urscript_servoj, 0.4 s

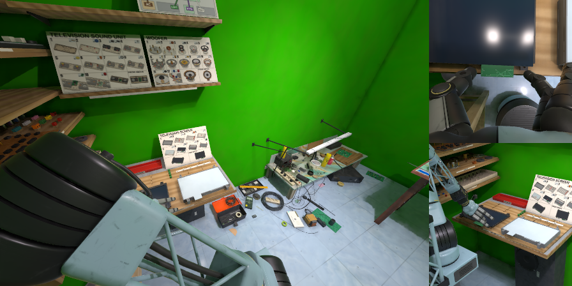R joints -71 34 -39 129 -6 0 138, 591 297 81, 51 -2 -86, -2 -100 1, 102, tips 0 -64 176, 30 123 158, 0 61 178, -30 124 157. Torso joints 506. Base. Camera 22 168 839, 77 -34 -53, -40 -91 0
servoj([-1.2397, 0.5981, -0.6816, 2.2528, -0.1028, -0.0074, 2.4115])
rq_move(84)
set_thumb([0.000, -0.064, 0.176])
set_index([0.030, 0.123, 0.158])
set_middle([0.000, 0.061, 0.178])
set_ring([-0.030, 0.124, 0.157])
set_torso([0.506])
set_base([0.000, 0.000, 0.0000])

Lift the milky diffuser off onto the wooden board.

servoj([-0.9802, 0.4811, -0.4706, 2.2033, -0.1303, 0.1864, 2.2947])
rq_move(108)
set_thumb([0.000, -0.056, 0.176])
set_index([0.030, 0.124, 0.157])
set_middle([0.000, 0.053, 0.178])
set_base([0.000, 0.000, 0.0001])
